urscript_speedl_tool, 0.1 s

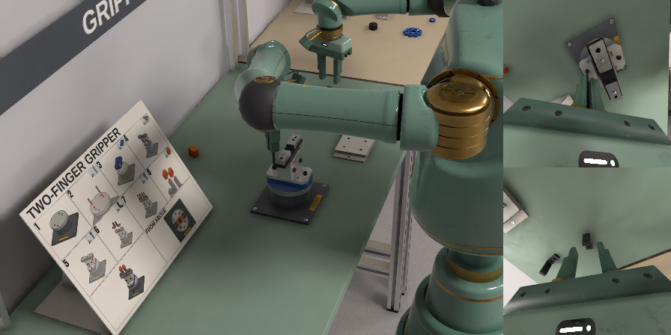R 157 991 1804, 1 100 0, -78 0 63, 36. L -5 927 1385, 0 100 0, 48 0 -88, 4. Base. Camera 1923, -3 58 81, 100 6 0

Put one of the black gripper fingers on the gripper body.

speedl(in_tool([0.000, 0.000, 0.000, 0.00, 0.00, 0.00]), a=5) # right
rq_move(171) # right
speedl(in_tool([-0.086, 0.069, -0.081, 0.00, 0.00, 0.00]), a=5) # left
rq_move(255) # left
set_base([0.000, 0.000, 0.00])
